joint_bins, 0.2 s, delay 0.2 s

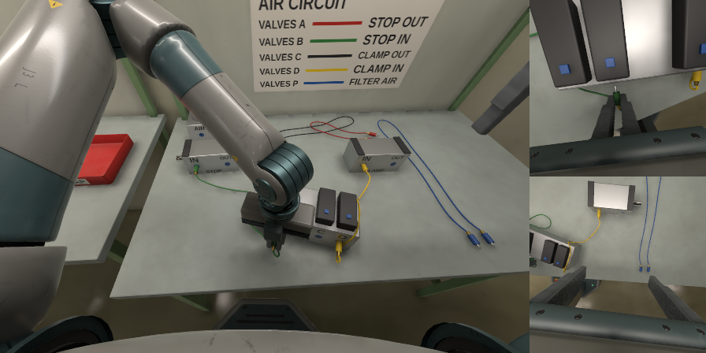R joints 133 72 -95 117 -60 115 -128, 403 -421 1124, 0 0 -100, 0 -100 0, 128. L joints 111 3 -109 137 -88 62 -64, 310 -22 846, 0 0 -100, -24 -97 0, 13. Torso joints 600. Base. Camera 131 -1 1320, 63 1 -77, 2 -100 0

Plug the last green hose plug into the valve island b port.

128 128 128 128 128 128 128 255 128 129 128 126 129 128 124 0 128 128 128 128
